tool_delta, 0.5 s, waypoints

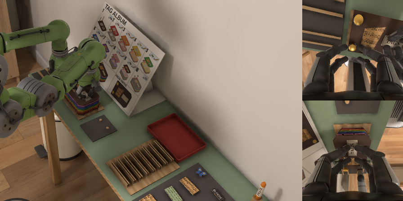R -171 1159 1224, -15 97 21, -81 0 -59, 8, tips 19 -12 146, 18 12 146, -18 12 147, -18 -12 147. L -263 1163 1272, 0 100 0, 72 0 -70, 25, tips 19 21 146, 18 -20 146, -18 -19 147, -18 20 147. Base. Camera 1239, 5 70 72, 100 -8 0

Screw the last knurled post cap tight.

R502501505500499500499t500500500i500501502m500500500r500500500 L502509500500500440492t500496500i500504500m500505500r500495500 B500500500
